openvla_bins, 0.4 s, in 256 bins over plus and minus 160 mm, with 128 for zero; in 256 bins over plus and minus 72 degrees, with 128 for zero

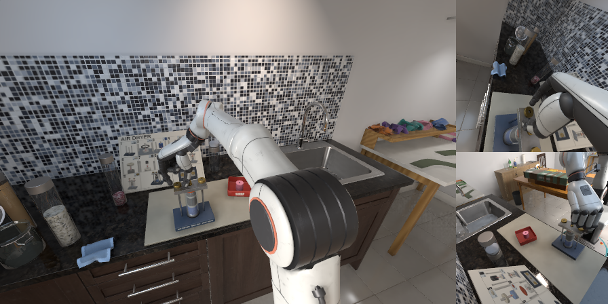R -190 112 701, 0 89 46, -97 -11 20, 21, tips 21 36 177, 21 97 178, 9 62 105, -14 57 93, -30 55 85. Camera 618, 0 -89 -46

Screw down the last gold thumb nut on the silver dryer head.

128 128 128 128 128 128 33 128 132 128 128 126 128 128 128 128 128 128 128 128 128 128
